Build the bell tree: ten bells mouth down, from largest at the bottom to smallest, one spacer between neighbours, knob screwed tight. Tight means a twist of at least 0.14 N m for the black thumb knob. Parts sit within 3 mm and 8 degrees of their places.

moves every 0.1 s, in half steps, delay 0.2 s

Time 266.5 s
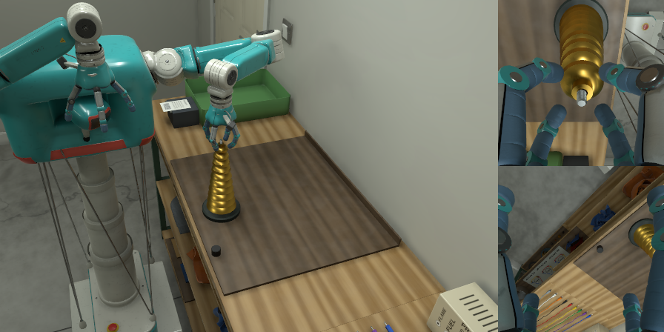C536 R416636481500600500594500535126t500427623i572500623m500572623r428500623e353614466 L485681521500600500458500409046t500530623i529500623m500471623r472500624e518633585

L499494502
L499484502
L498472501
L498462501
L498458501
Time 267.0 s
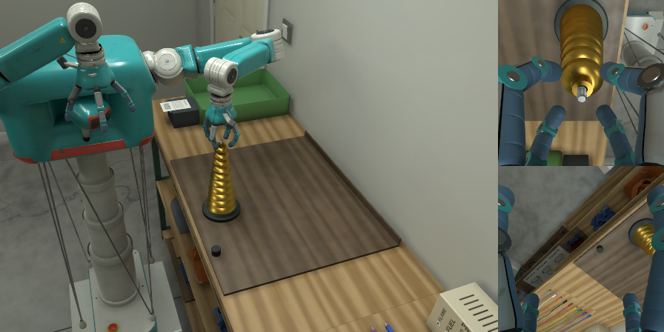C536 R416636481500600500594500535126t500427623i572500623m500572623r428500623e353614466 L485679521500600500458500409047t500530623i530500623m500470623r470500624e518633585

L499460504
L499468504
L499482502
L500492500
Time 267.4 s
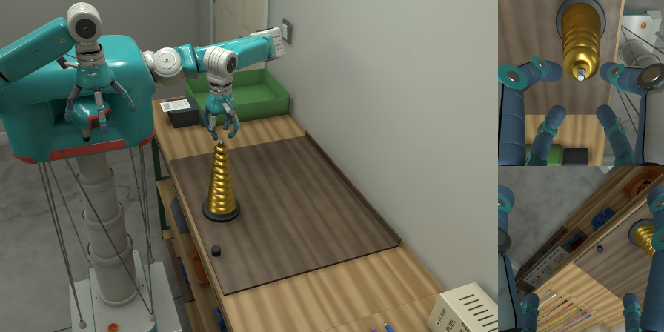C536 R416636481500600500594500535126t500427623i572500623m500572623r428500623e353614466 L485671521500600500458500409047t500530623i530500623m500470623r470500624e518631585

hold
hold
hold
L499496496499500502500
L500496485499500504500e501502488
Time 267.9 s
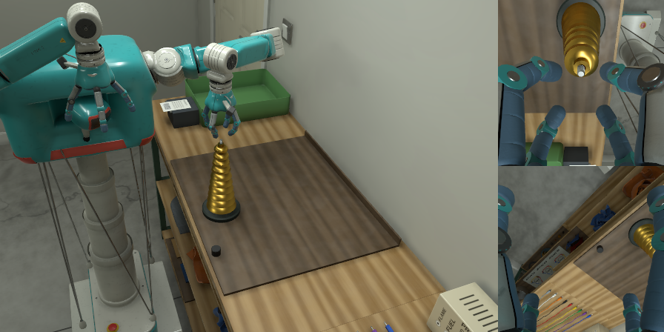C536 R416636481500600500594500535126t500427623i572500623m500572623r428500623e353614466 L485670521500600500458500409047t500530623i530500623m500470623r470500624e518631584

L500498469498498508500e503504476
L499498454497500510500e505508462
L499496439497500512500e504508449
L497496429499500512500e501502438
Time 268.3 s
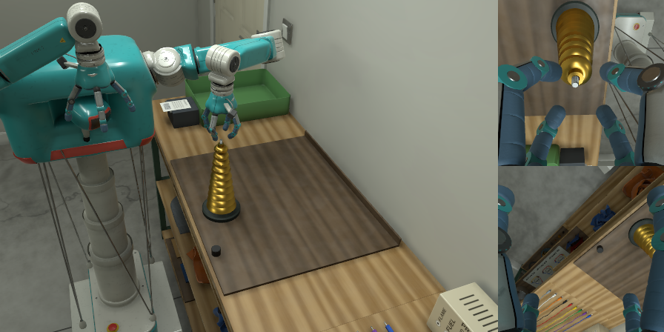C536 R416635481500600500594500535126t500427623i572500623m500572623r428500623e353614466 L485670516495600499459497409047t500530623i530500623m500470623r470500624e518631581

L495498422499502510500e497498429
L492498417e491492421
L492496417500500500500e485482421
L492494419501500496500e479474421
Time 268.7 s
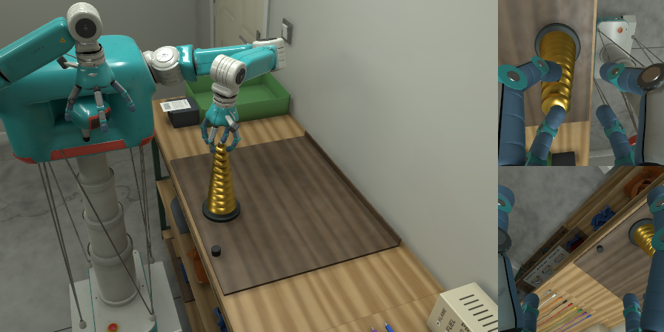C536 R416635481500600500594500535126t500427623i572500623m500572623r428500623e353614466 L484670500487599499458494409047t500530623i530500623m500470623r470500624e519632568

L495490424502500492500e475468428
L496488432501500490500e471464435
L499486444499500487500e471464448
L500486456499500487500e474468461
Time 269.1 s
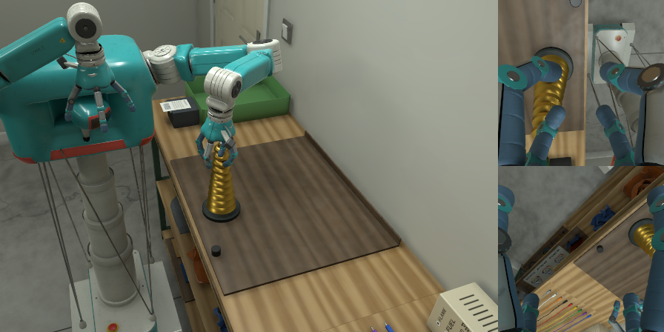C536 R416636481500600500594500535126t500427623i572500623m500572623r428500623e353614466 L483669482491600501458497409047t500530623i530500623m500470623r470500624e514627551

L502486470499498489500e480478474
L501490482498498493500e487484486
L500492492
hold
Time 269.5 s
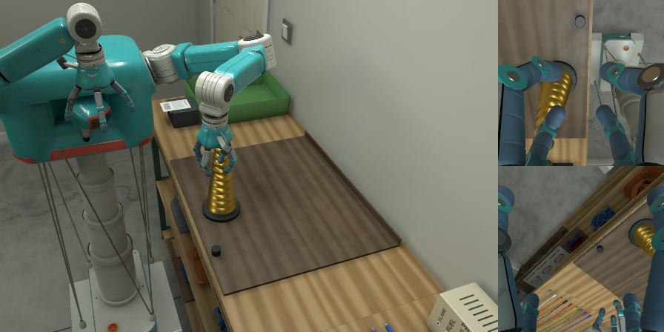C536 R416636481500600500594500535126t500427623i572500623m500572623r428500623e353614466 L484667473499600501459500409047t500530623i530500623m500470623r470500624e509621541

hold
hold
L499520502
L499544502
L499568502
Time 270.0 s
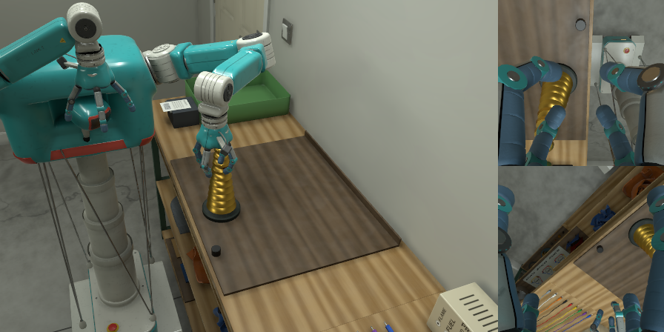C536 R416636481500600500594500535126t500427623i572500623m500572623r428500623e353614466 L484667473500600500459500409047t500530623i530500623m500470623r470500624e508619541

L498582499
L498590499
L500590500
L500594500
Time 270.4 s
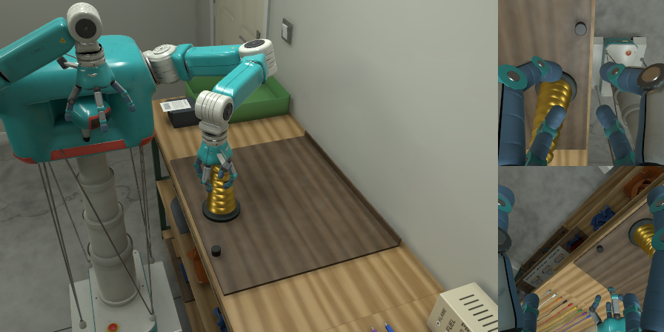C536 R416636481500600500594500535126t500427623i572500623m500572623r428500623e353614466 L484679472500600500459500409047t500530623i530500623m500470623r470500624e510625540

R499496502 L498596501
L498596501e499540487
L499594502
L499590502
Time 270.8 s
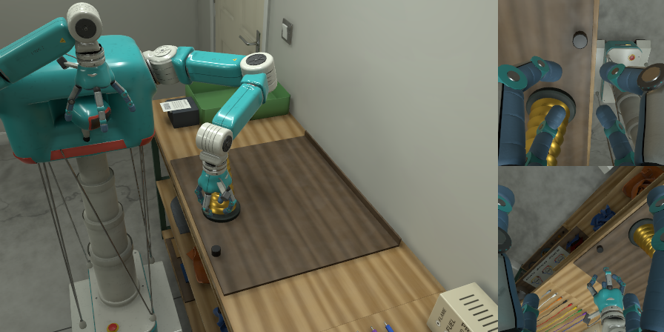C536 R416635481500600500594500535126t500427623i572500623m500572623r428500623e353614466 L484703472500600500459500409047t500530623i530500623m500470623r470500624e511635538

L499584504
L499572504
L499558502
L501542502
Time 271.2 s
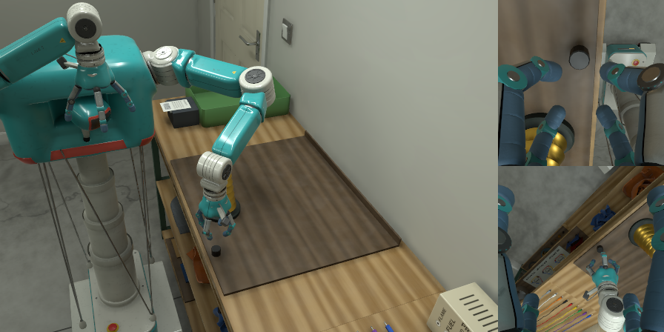C536 R416635481500600500594500535126t500427623i572500623m500572623r428500623e353614466 L483723472500600500459500409047t500530623i530500623m500470623r470500624e510644535

L501528502
L501510502
hold
hold
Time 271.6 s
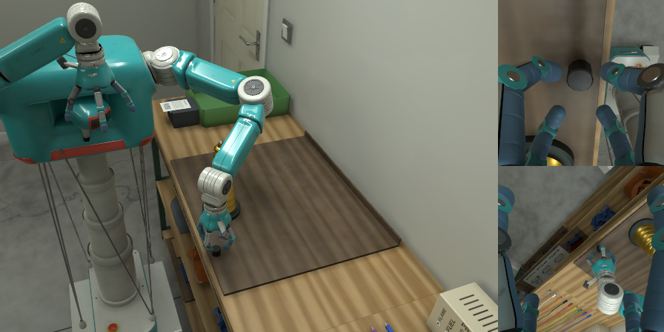C536 R416635481500600500594500535126t500427623i572500623m500572623r428500623e353614466 L484734472500600500459500409047t500530623i530500623m500470623r470500624e509650534

L499514502
L499530502
L499528502
L499514502
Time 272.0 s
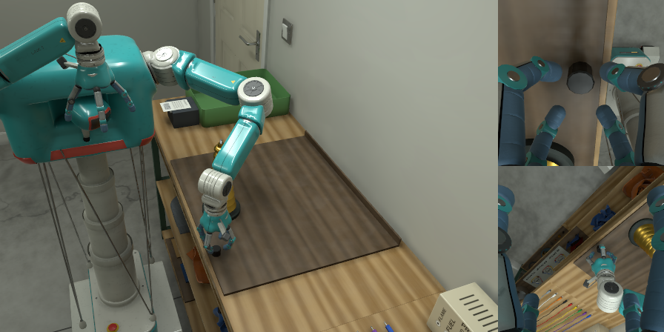C536 R416635481500600500594500535126t500427623i572500623m500572623r428500623e353614466 L484736472500600500459500409047t500530623i530500623m500470623r470500624e509651533

L499504504
hold
hold
hold
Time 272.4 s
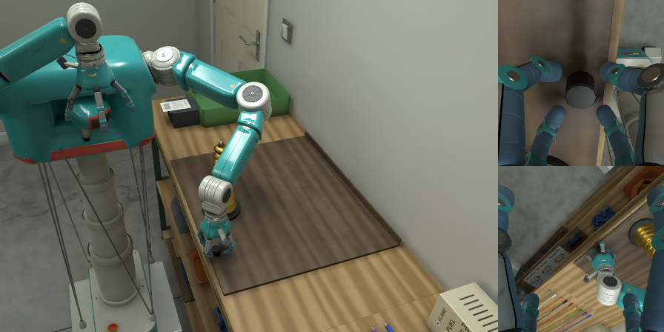C536 R416635481500600500594500535126t500427623i572500623m500572623r428500623e353614466 L484740473500600500459500409047t500530623i530500623m500470623r470500624e508654533

L499498502t500496501i496500501m500505500r506500500
L499500502
Lt500495500i495500500m500506500r506500500
L498498501t500494500i494500500m500506500r506500500
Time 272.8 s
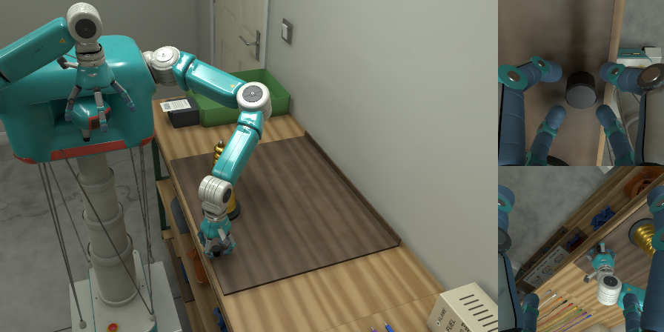C536 R416635481500600500594500535126t500427623i572500623m500572623r428500623e353614466 L484741473500600500459500409045t500529623i530500623m500471623r471500624e508654533

Lt500494500i494500500m500506500r506500500
Lt500494500i494500500m500506500r506500500
Lt500494500i494500500m500506500r506500500
L499498502t500494500i494500500m500506500r507500500
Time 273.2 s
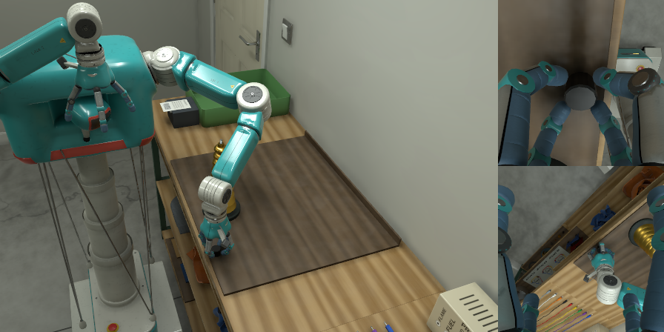C536 R416635481500600500594500535126t500427623i572500623m500572623r428500623e353614466 L484741473500600500459500409031t500522624i523500624m500478623r479500624e508655533

Lt500498499i498500499m500502499r503500499
Lt500495497i493500496m500508496r508500496
L499496502t500491495i488500494m500513493r513500493
L499492502t500489495i485500493m500515493r515500492
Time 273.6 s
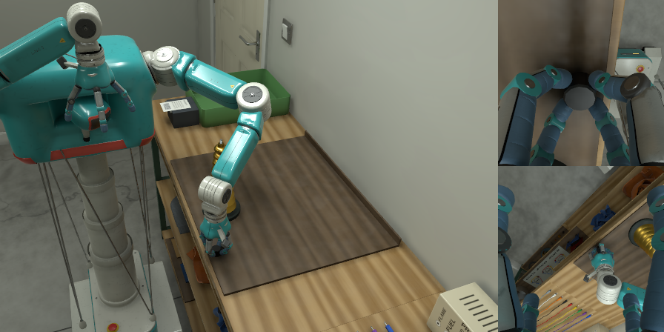C536 R416635481500600500594500535126t500427623i572500623m500572623r428500623e353614466 L484741473500600500459500409024t500518624i520500624m500481624r482500625e508655533

L498476501t500490495
L497458503i486500494
L499436512498492499500
L500418521500482500500
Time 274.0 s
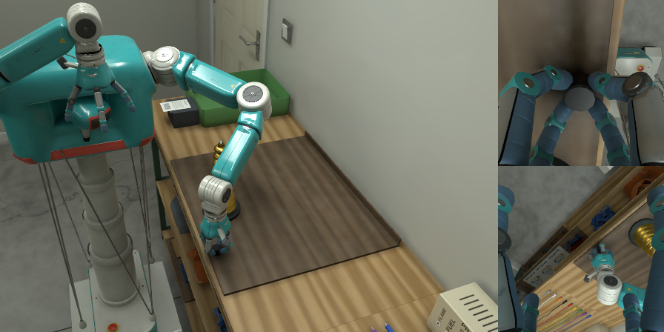C536 R416636481500600500594500535126t500427623i572500623m500572623r428500623e353614466 L483740473500600500459500409022t500518623i519500623m500482623r484500623e508654533

L501408532500474500500e517442534
L503408540500468500500e518438540
L503412542500464500500e517448544
L501418540502462501500e513456543
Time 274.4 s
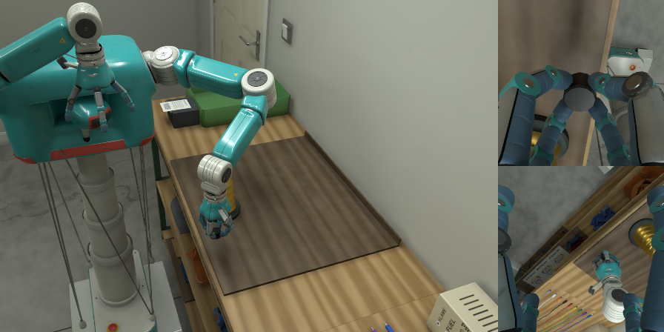C536 R416635481500600500594500535126t500427623i572500623m500572623r428500623e353613466 L483724477500600500470499405022t500518623i519500623m500482623r484500623e512644539

L501420534502462501500
L501426532502464501500
L500428531500464500500
L497428532500464500500
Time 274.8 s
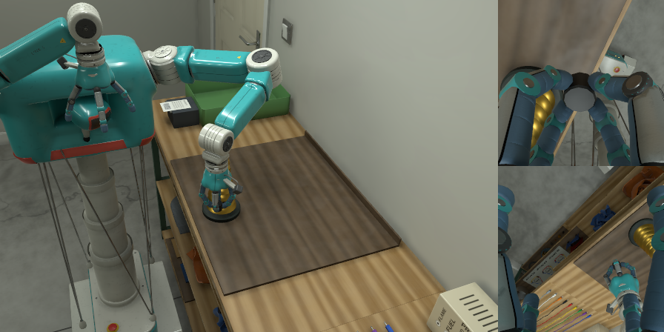C536 R416636481500600500594500535126t500427623i572500623m500572623r428500623e353614466 L484706485500600500497500400022t500518623i519500623m500482623r484500623e515633548

L497430532500464500500
L499430533500462500500
L500428535502462501500
L501428540502464501500
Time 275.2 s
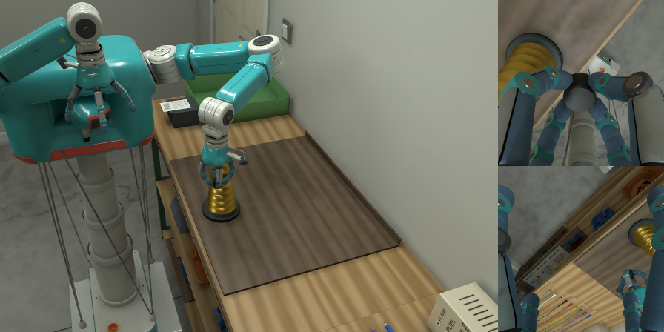C536 R416635481500600500594500535126t500427623i572500623m500572623r428500623e353614466 L484691492500600499524499403022t500518623i519500623m500482623r484500623e516626556

L502426544500464500500
L502426551500464500500
L502438565500466500500
L503456578500470500500
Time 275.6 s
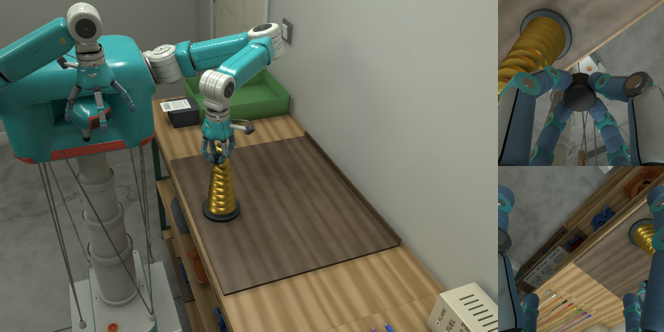C536 R416636481500600500594500535126t500427623i572500623m500572623r428500623e353614466 L484676500500600499551499414022t500518623i519500623m500482623r484500623e516621566

L501482575502478501500
L500506565502488501500
L501520542
L502520521
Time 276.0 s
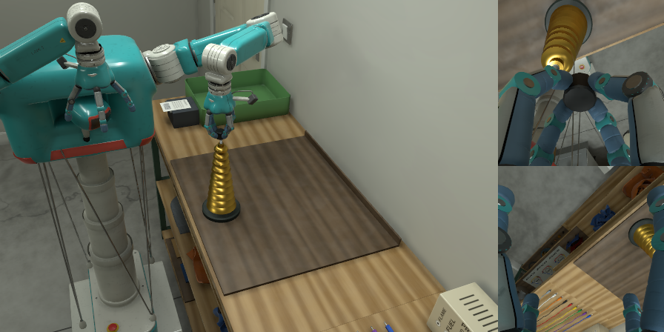C536 R416635482500600500594500535126t500427623i572500623m500572623r428500623e353614466 L485667515500600499568499427022t500518623i519500623m500482623r484500623e515618581

L502510509
hold
hold
L498498501
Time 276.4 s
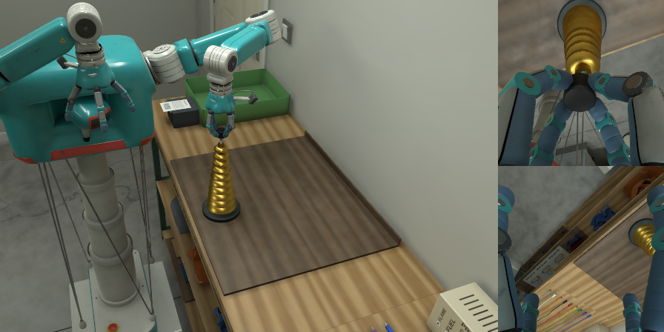C536 R416635481500600500594500535126t500427623i572500623m500572623r428500623e353614466 L485671521500600500570500428022t500518623i519500623m500482623r484500623e514619587

L498502499
L496506499
L496506499
L498506499t500491496m501514494r513500494
L499506502m501514493
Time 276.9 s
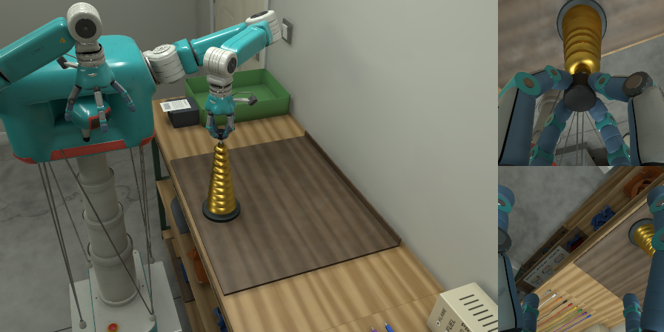C536 R416635481500600500594500535126t500427623i572500623m500572623r428500623e353614466 L485673521500600500570500428022t500518623i519500623m500482623r484500623e515620587

L499506502m501514493
L499498502m501514494
Lm501513494
Lm501513494
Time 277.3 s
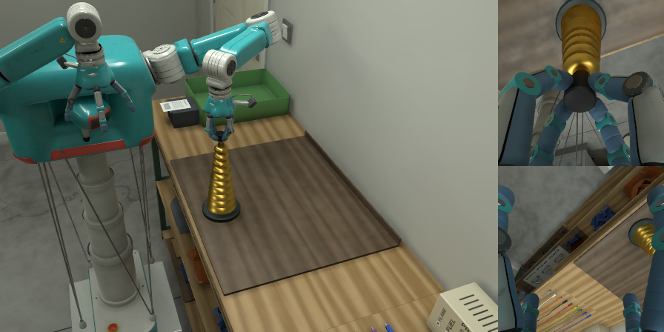C536 R416635481500600500594500535126t500427623i572500623m500572623r428500623e353614466 L485674520500600500570500428021t500517623i519500623m500483623r484500623e515620586

Lm501514494
Lm501514494
Lm501514494
Lm502514494
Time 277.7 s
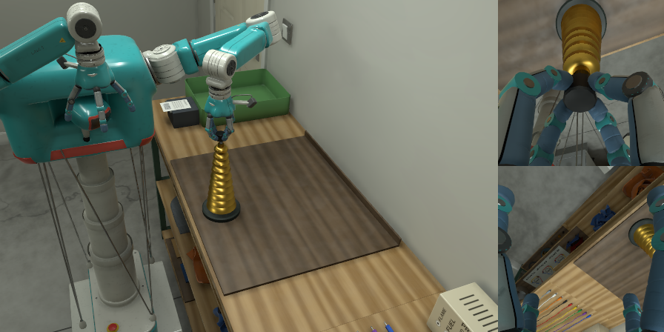C536 R416635481500600500594500535126t500427623i572500623m500572623r428500623e353614466 L485674520500600500570500428022t500518623i519500623m500483623r484500623e515620586

Lm502514493
L500502500m502514493
L500504500m502514493
L499506502m502513494
L500498500m502513494
Lm502513494
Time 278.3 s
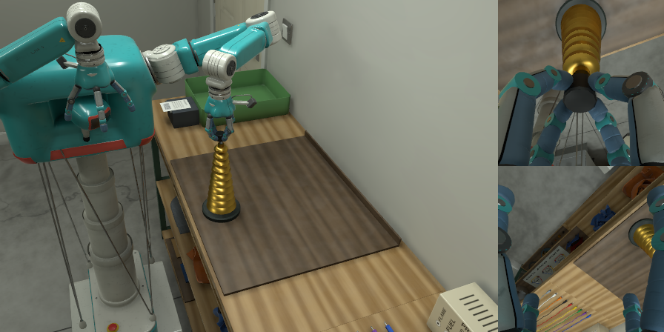C536 R416635482500600500594500535126t500427623i572500623m500572623r428500623e353614466 L485674520500600500570500428021t500517623i519500623m500483623r484500623e515620586

Lm502513494
L499498502m502513494
Lm502513494
Lm502513494
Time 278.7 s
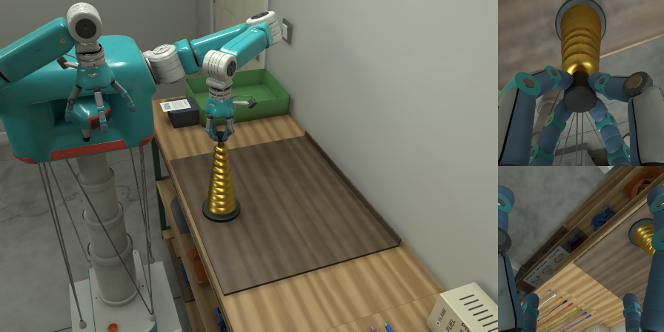C536 R416635481500600500594500535126t500427623i572500623m500572623r428500623e353614466 L485674520500600500570500428021t500518623i519500623m500483623r484500623e515620586

Lm502513494
L499500502m502513494
L499502502m502513494
L497504503m502513494
L497504503m502513494
Lm502513494
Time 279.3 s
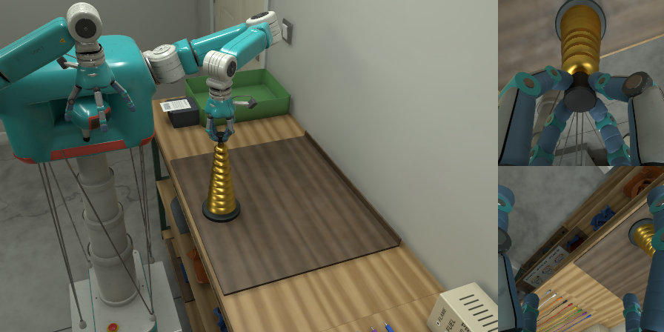C536 R416635481500600500594500535126t500427623i572500623m500572623r428500623e353614466 L485675520500600500570500428021t500518623i519500623m500483623r484500623e515620586

Lm502513494
Lm502513494
Lm502513494
L497496503500518500500t500489494i484500492m502515492r515500492
L497496503500560500500t500488494m502516492r516500492
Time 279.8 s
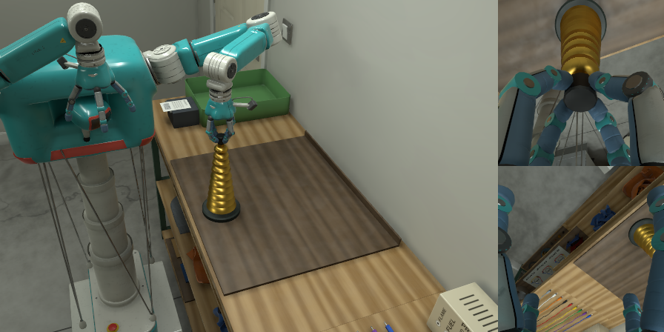C536 R416636481500600500594500535126t500427623i572500623m500572623r428500623e353614466 L485676520500600500570500428021t500518623i519500623m500483623r484500623e515620586

L497496503500594500500m502516492
L497496503500610500500m502516492
L498494501500614500500i483500492m502516492
L498494501500612500500m502516492
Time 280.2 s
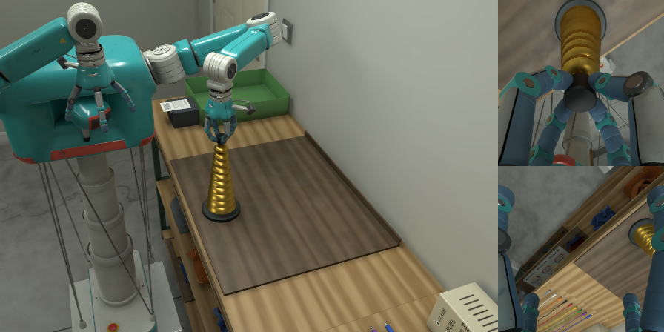C536 R416635481500600500594500535126t500427623i572500623m500572623r428500623e353614466 L485676520500600500537500407021t500518623i519500623m500483623r484500623e515620586

L498496501500612500500m502516492
L498496499500612500500m502516492
L498496499500612500500m502516492
L496494499500612500500m502517492e499494498
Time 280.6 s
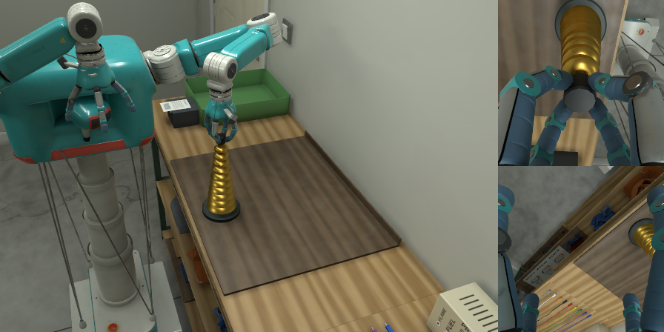C536 R416635481500600500594500535126t500427623i572500623m500572623r428500623e353614466 L485676520500600500456500410021t500517623i519500623m500483623r484500623e515621586

L496494499500612500500m502517491
L496496499498612499500m502517491
R498498501 L496496499498612499500m502517491
L496494499500612500500m502517491
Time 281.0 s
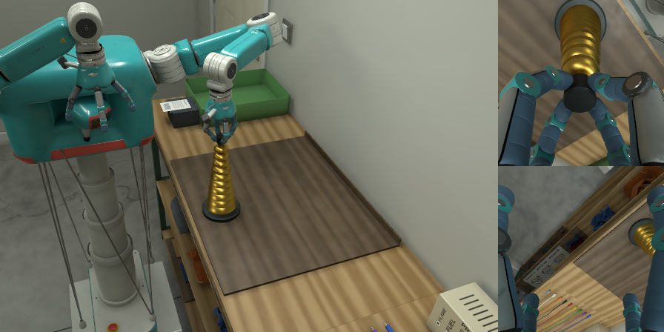C536 R416635481500600500594500535126t500427623i572500623m500572623r428500623e353614466 L485676520500600501404500472021t500517623i518500623m500483623r484500623e515621586

L496494499500612500500m502517491
L496496499500612500500m502517491
L496496499500612500500m502517491
L496496499500612500500i484500492m502517491
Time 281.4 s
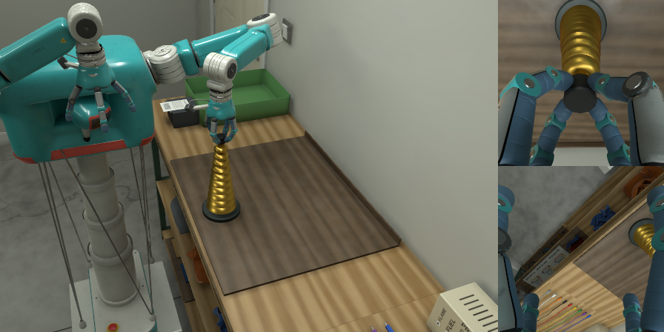C536 R416636481500600500594500535126t500427623i572500623m500572623r428500623e353614466 L485676520501600500415500552021t500517623i518500623m500483623r484500623e515621586

L494496500500612500500m502517491
L494494500500612500500m502517491e498496499
L496496501500594500500m502517491
L496496501500552500500m502517491
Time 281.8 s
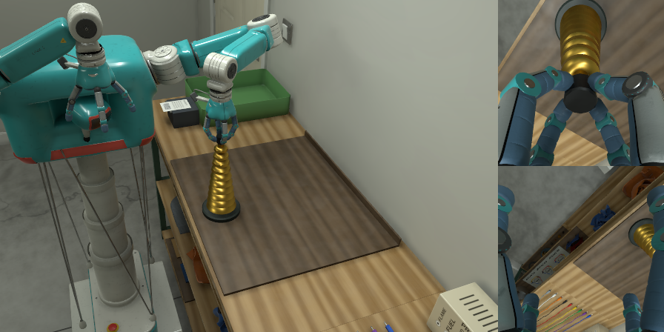C536 R416636481500600500594500535126t500427623i572500623m500572623r428500623e353614466 L485676520501600500481500598021t500517623i518500623m500483623r483500623e515622586

Lm502517491
Lm502517491
Lm502517491
L498496501500500500500m502516491
